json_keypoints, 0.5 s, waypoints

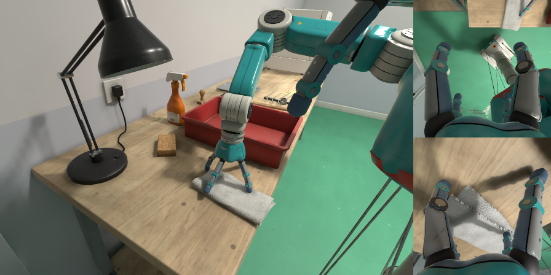R 421 -326 13, 4 6 -100, -60 80 3, 126, tips 0 -73 123, 92 0 112, 0 75 123, -94 0 111. L 418 -28 362, 0 0 -100, 0 -100 0, 126, tips 0 73 123, 73 0 123, 0 -73 123, -73 0 123. Camera 610 115 422, -23 -83 -50, -97 24 5
{"right": {"points": [416.2, -333.7, 132.9, 464.5, -384.7, 11.2, 376.5, -268.1, 15.2], "thumb": [0.0, -72.7, 122.9], "index": [92.2, 0.0, 112.0], "middle": [0.0, 75.0, 122.7], "ring": [-93.8, 0.0, 110.7]}, "left": {"points": [418.1, -28.3, 481.6, 417.9, -101.4, 361.7, 417.9, 44.7, 361.6], "thumb": [0.0, 72.7, 123.1], "index": [72.8, 0.0, 123.1], "middle": [0.0, -72.8, 123.1], "ring": [-72.8, 0.0, 123.1]}}

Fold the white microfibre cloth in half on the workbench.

{"right": {"points": [413.1, -331.2, 149.2, 461.8, -383.1, 29.0, 375.6, -268.8, 29.9], "thumb": [0.0, -68.7, 123.9], "index": [95.9, 0.0, 108.3], "middle": [0.0, 65.8, 125.5], "ring": [-96.5, 0.0, 108.8]}, "left": {"points": [417.9, -28.4, 481.5, 417.7, -101.5, 361.5, 417.8, 44.6, 361.5]}}
